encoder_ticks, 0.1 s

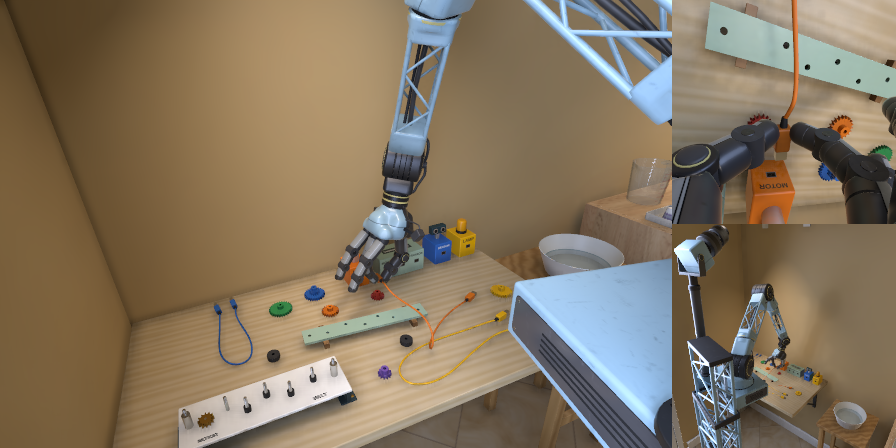R joints -36 43 -13 115 49 32 -129, 568 313 92, -9 23 -97, -34 91 25, 8, tips 0 -17 175, 30 95 176, 0 15 178, -30 95 176. Torso joints 587. Camera -198 491 610, 90 -9 -43, -14 -99 -7
1642,2538,1898,3351,2606,2408,580,8,0,-17,175,30,95,176,0,15,178,-30,95,176,587

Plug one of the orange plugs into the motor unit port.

1652,2582,1910,3305,2618,2403,576,0,0,8,164,30,95,176,0,-19,159,-30,95,176,586
